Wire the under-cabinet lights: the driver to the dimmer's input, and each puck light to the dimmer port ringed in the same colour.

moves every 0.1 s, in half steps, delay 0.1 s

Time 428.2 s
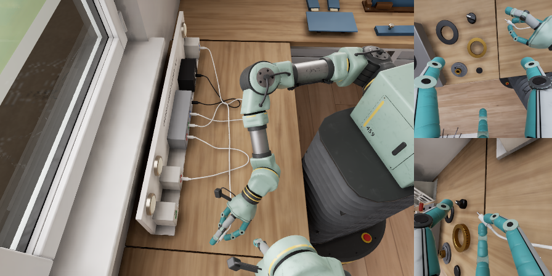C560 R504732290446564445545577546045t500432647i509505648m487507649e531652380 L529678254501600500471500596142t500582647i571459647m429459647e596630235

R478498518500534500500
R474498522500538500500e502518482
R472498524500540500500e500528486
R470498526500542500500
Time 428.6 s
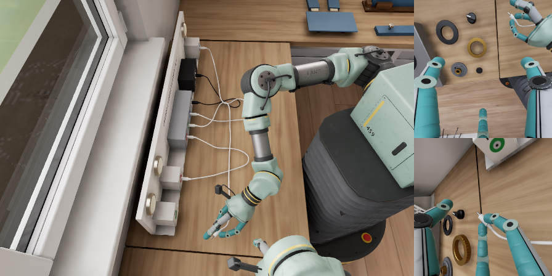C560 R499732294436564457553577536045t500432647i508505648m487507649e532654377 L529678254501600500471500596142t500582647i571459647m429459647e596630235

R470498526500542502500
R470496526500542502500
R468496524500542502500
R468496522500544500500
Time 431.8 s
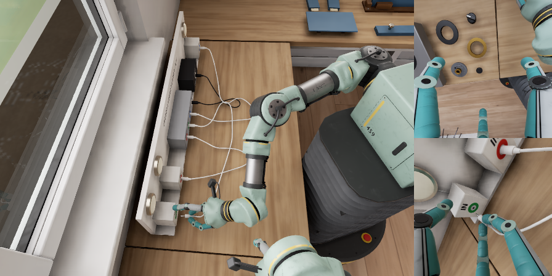C560 R478731305424564512563577490044t500432647i506503647m487508649e538662360 L529678254501600500471500596142t500582647i571459647m429459647e596630235

hold
hold
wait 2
R492494504498512492500
R484494506496522484500
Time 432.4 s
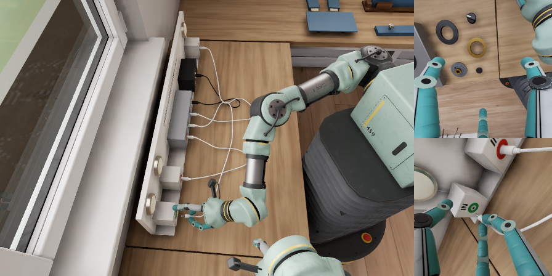C560 R478731305424564512563577490044t500432647i506503647m487508649e538662360 L529678254501600500471500596142t500582647i571459647m429459647e596630235

R480494506496522484500
R484498506
hold
hold
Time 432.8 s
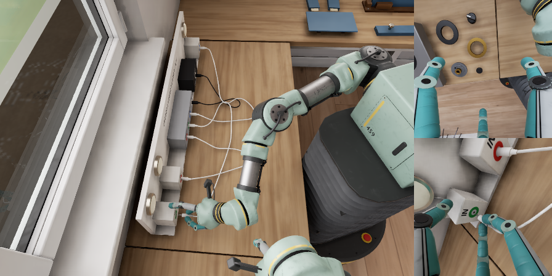C560 R475731306431570519567572482044t500432647i506503647m487508649e540664357 L529678254501600500471500596142t500582647i571459647m429459647e596630235

R500496504
hold
hold
hold
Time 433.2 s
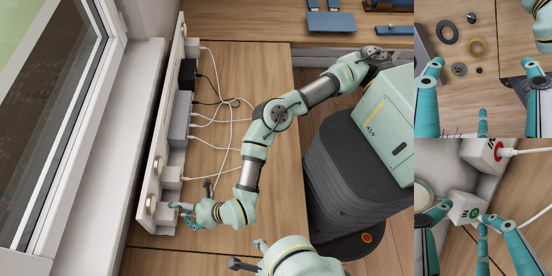C560 R474731306431570519567572482044t500432647i506503647m487508649e540664357 L529678254501600500471500596142t500582647i571459647m429459647e596630235

hold
hold
hold
hold
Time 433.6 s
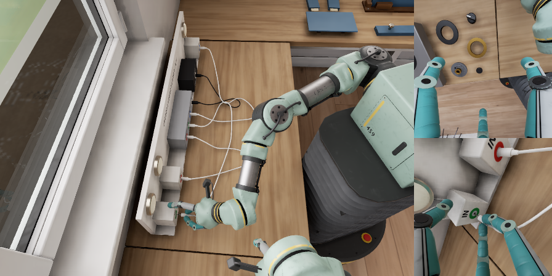C560 R474731306431570519567572482044t500432647i506503647m487508649e540664357 L529678254501600500471500596142t500582647i571459647m429459647e596630235

hold
hold
hold
hold
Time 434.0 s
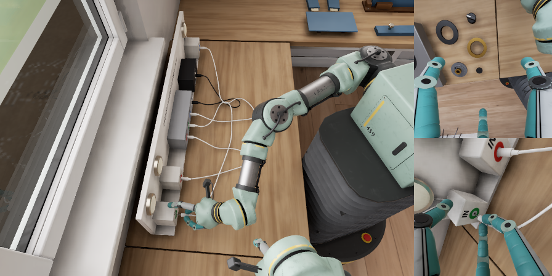C560 R474731306431570519567572482044t500432647i506503647m487508649e540664357 L529678254501600500471500596142t500582647i571459647m429459647e596630235

hold
hold
hold
R502494504498502492500
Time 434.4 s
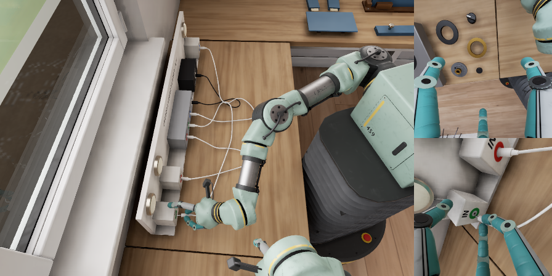C560 R474731306431570519567572482044t500432647i506502647m487508649e540664357 L529678254501600500471500596142t500582647i571459647m429459647e596630235

R500492504496504484500
R498492504494506478500
R496492504492506478500
R496494502494504484500
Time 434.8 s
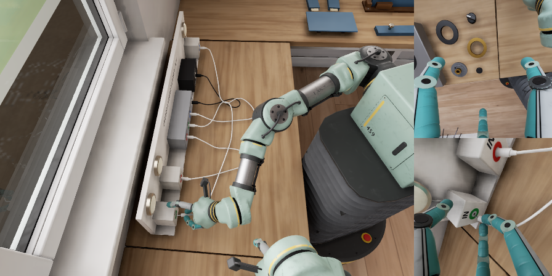C560 R474731306437575519572566479043t500432647i506502647m487509649e540664357 L529678254501600500471500596142t500582647i571459647m429459647e596630235

R496496504
R496496502
R496496504
R494496502
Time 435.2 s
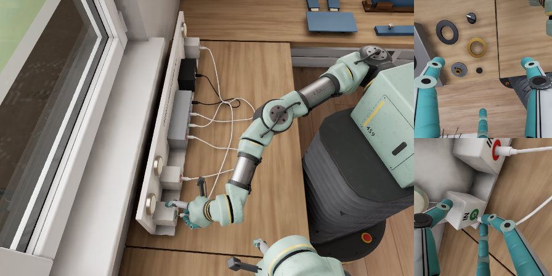C560 R473731306442579518576561477043t500432647i506502647m487509649e540666356 L529678254501600500471500596142t500582647i571459647m429459647e596630235

R494496504
hold
hold
hold
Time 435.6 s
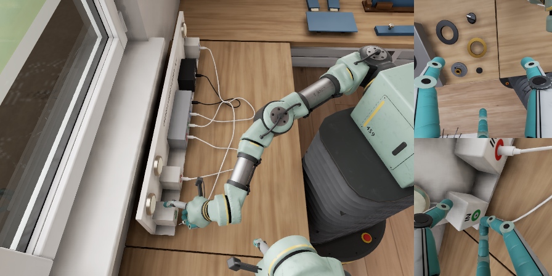C560 R472731306441579518575561477039t500432647i501502645m490508648e541666355 L529678254501600500471500596142t500582647i571459647m429459647e596630235

hold
hold
hold
R504496504
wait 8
R504496504
R506496504500498500500
R510496502500494502500
R514496502500488502500
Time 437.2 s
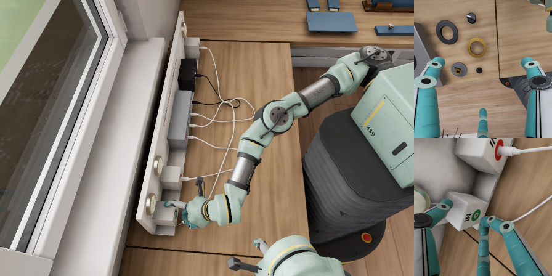C560 R472731306441579518576561477039t500432647i501502645m490508648e540666356 L529678254501600500471500596142t500582647i571459647m429459647e596630235

R516496502500478506500
R518496504498468508500e474474550
R520498506498460510500
R520498506498458510500
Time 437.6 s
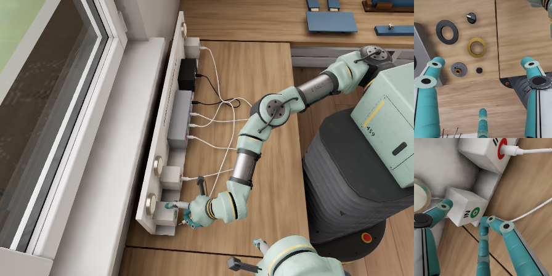C560 R474730306437577510576564486039t500432647i501502645m490508648e536661364 L529678254501600500471500596142t500582647i571459647m429459647e596630235

R520498506500456510500
R520496504498456510500
R520498504498456510500
R518498504498456510500
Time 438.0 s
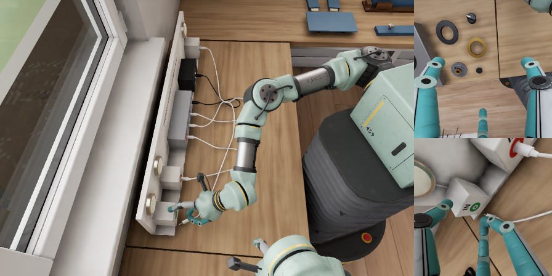C560 R477730306432573494573568504039t500432647i501502645m490508648e533658374 L529678254501600500471500596142t500582647i571459647m429459647e596630235

R516498504500456510500
R516498502500456510500
R516498502498460508500
R516500502498464508500
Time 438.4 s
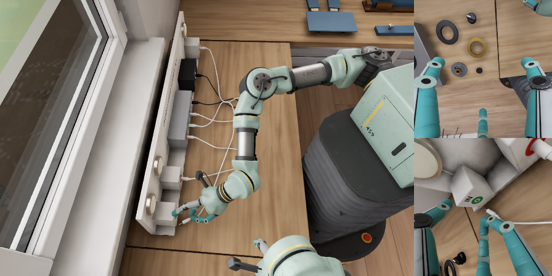C560 R479730305431570480567572519039t500432647i501502645m490508648e531658381 L529678254501600500471500596142t500582647i571459647m429459647e596631235

R512500502498472506500
R508500502500480504500
R506500500500488502500
hold
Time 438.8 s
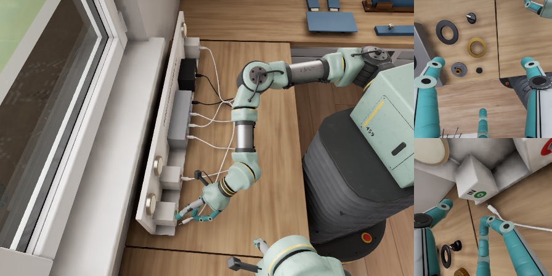C560 R481731305433567468560574529039t500432647i501502645m490508648e529659387 L529678254501600500471500596142t500582647i571459647m429459647e596631235

R502498502
hold
hold
hold
hold
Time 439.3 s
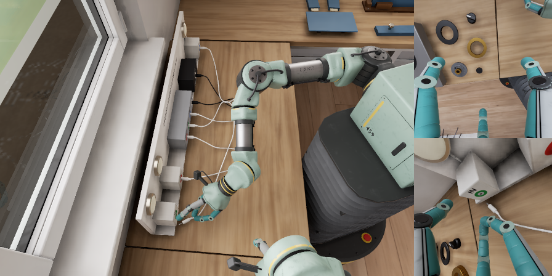C560 R481731305434567466559574531039t500432647i501502645m490508648e529659388 L529678254501600500471500596142t500582647i571459647m429459647e596631235

hold
R500498500
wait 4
Rt500525501i508503501m495501499
Rt500528501
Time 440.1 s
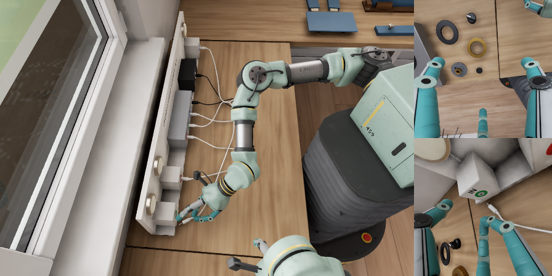C560 R481731305434567466559574531038t500433647i501502645m490508648e529659388 L529678254501600500471500596142t500582647i571459647m429459647e596631235

Rt500526500i507504500
Rt500521499i508505501
Ri507504501
hold
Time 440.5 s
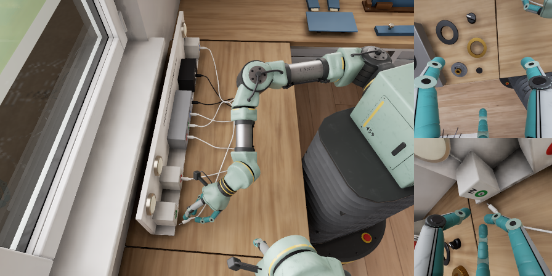C560 R481731305434567466559574531024t500468648i511507646m486509647e529659388 L529678254501600500471500596142t500582647i571459647m429459647e596631235

Rt500503499
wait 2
R496502502
R490508502
R480520500
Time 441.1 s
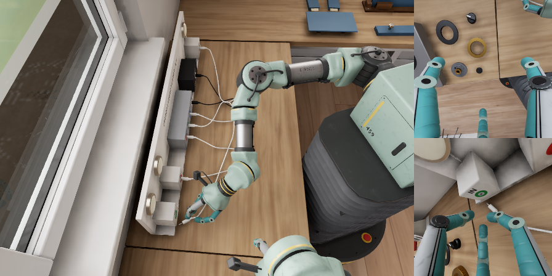C560 R480731305434567466559574531024t500473646i515508647m486509647e529659388 L529678254501600500471500596142t500582647i571459647m429459647e596631235

R474528500
R470536498
R472538498
R480536498
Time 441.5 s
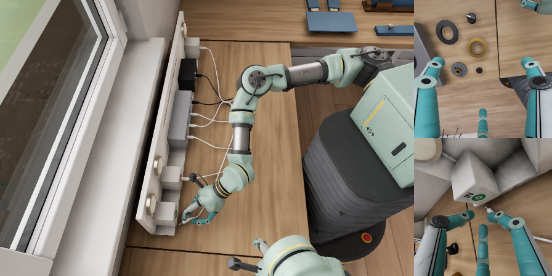C560 R476736304434567466559574531024t500473646i515508647m486509647e529665386 L529678254501600500471500596142t500582647i571459647m429459647e596631235

R488526500
R496516500
hold
hold
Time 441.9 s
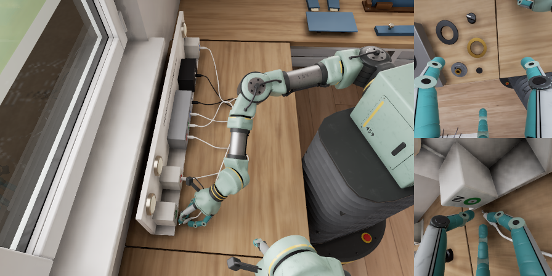C560 R474740304434567466559574531024t500473646i515508647m486509647e530668384 L529678254501600500471500596142t500582647i571459647m429459647e596631235

hold
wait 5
R502498506
R500500510
R500504510
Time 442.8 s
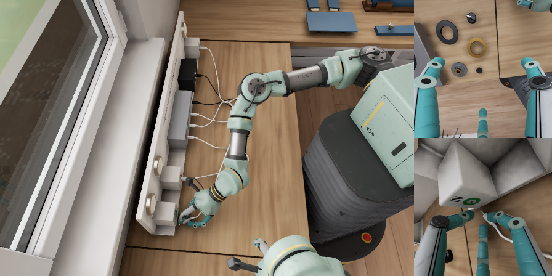C560 R474741304434567466559574531024t500473646i515508647m486509647e530668384 L529678254501600500471500596142t500582647i571459647m429459647e596631235

R502506506
R502508504
R502508502
R502508502
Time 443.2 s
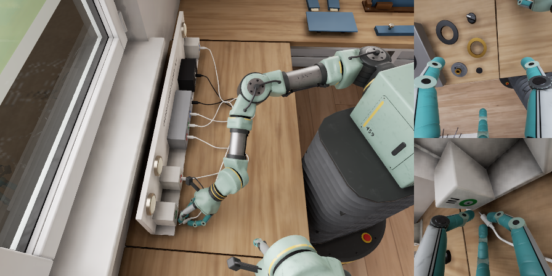C560 R473742305434567466559574531024t500473646i515508647m486509647e530669385 L529678254501600500471500596142t500582647i571459647m429459647e596631235

R502506502498498502500
hold
Rm499501500
R502500502500500500500i501501500
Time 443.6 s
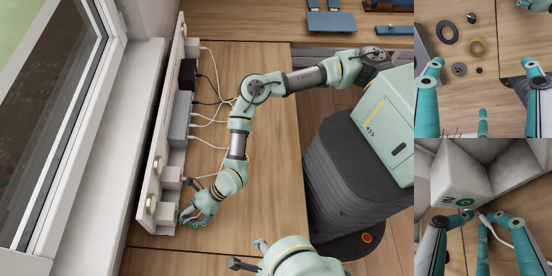C560 R473743305434566465559575531023t500473646i514508646m486508647e530670385 L529678254501600500471500596142t500582647i571459647m429459647e596631235

Ri502502500m498502500
Ri502503500m498503500
Ri503504501m498504501
Ri503504502m498505502
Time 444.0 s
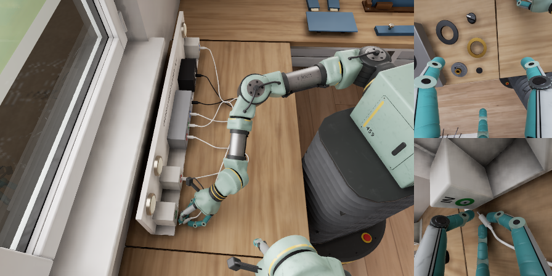C560 R473743305434566465559575531024t500473646i515508646m485508646e530670385 L529678254501600500471500596142t500582647i571459647m429459647e596631235

hold
hold
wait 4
Ri493496500m506496500
Rm507495500
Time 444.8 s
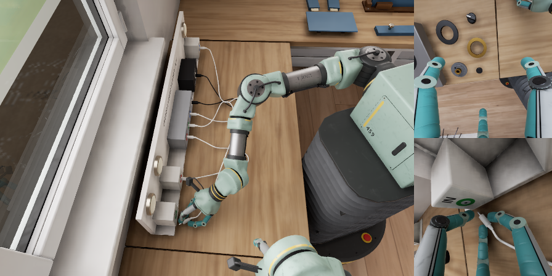C560 R473743305434566465559575531025t500473646i516509646m485509646e530670385 L529678254501600500471500596142t500582647i571459647m429459647e596631235

Rm506496500
Ri497501500m504500500
Ri498502500m503502500
hold
Ri498502500
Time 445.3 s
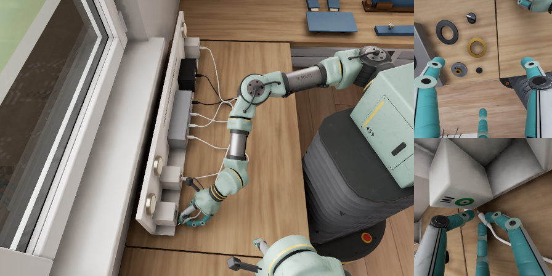C560 R474744305434566465559575531019t500474646i512506648m488506648e530670385 L529678254501600500471500596142t500582647i571459647m429459647e596631235

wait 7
R502496502
R502492504
R504486504
R506482502
R506480500500504500500i497500499m503500499
R508482500500508500500i496498499m504498499
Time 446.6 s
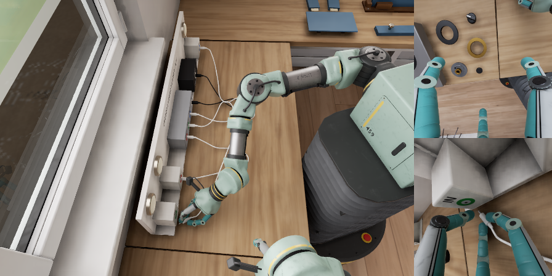C560 R474742305434566465559575531020t500474646i513507648m489507648e529669386 L529678254501600500471500596142t500582647i571459647m429459647e596631235

R510484500500516500500i495497499m505497499e504490476
R510482500500524502500i494497499m506497499
R512480502500532502500
R512476500500536502500i494499499
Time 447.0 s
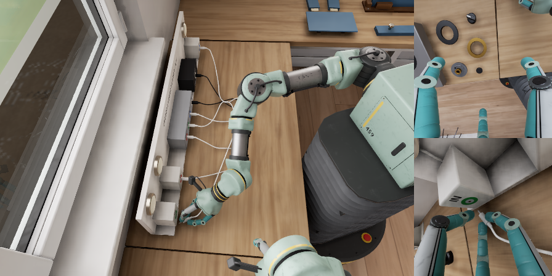C560 R475740305431566470561575527019t500474646i512506649m489505649e530667383 L529678254501600500471500596142t500582647i571459647m429459647e596631235

R514476498500538502500
R514476498500540502500
R514476498500540502500
R514476500500540502500
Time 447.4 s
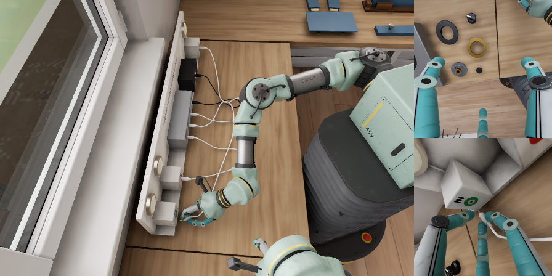C560 R476737305426566486564575512018t500474646i512505650m489505649e532666374 L529678254501600500471500596142t500582647i571459647m429459647e596631235

R512476500500536502500
R512478500500534502500
R510482500500526502500
R506488500500518502500
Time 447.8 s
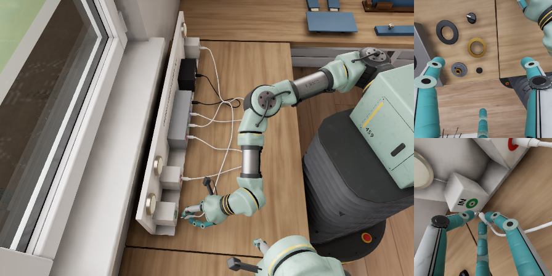C560 R478733305424565501565576499018t500474646i512505650m489505649e535665367 L529678254501600500471500596142t500582647i571459647m429459647e596631235

R504492502
R502494502500506500500
hold
hold
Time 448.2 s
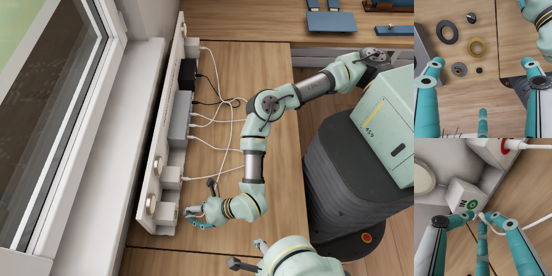C560 R478733304424564506564576496018t500474646i512505650m489505649e536665365 L529678254501600500471500596142t500582647i571459647m429459647e596631235

hold
hold
hold
Rt500487500
